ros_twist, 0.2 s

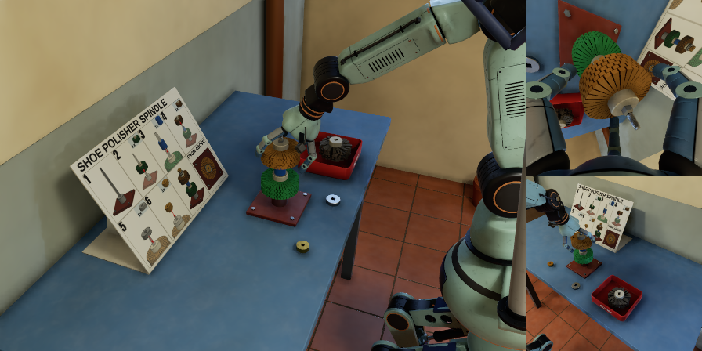R 477 72 176, 46 -6 -88, 88 -9 47, 117, tips 0 -66 147, 58 34 146, -57 33 147. Camera 56 994 815, 37 -73 -58, -89 -46 0

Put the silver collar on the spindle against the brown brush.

twist: {linear: {x: -0.007, y: 0.002, z: 0.010}, angular: {x: 0.00, y: 0.00, z: 0.00}}
gripper: {position: 0.118}
thumb: {thumb_x: 0.000, thumb_y: 0.000, thumb_z: 0.000}
index: {index_x: 0.000, index_y: 0.000, index_z: 0.000}
middle: {middle_x: 0.000, middle_y: 0.000, middle_z: 0.000}
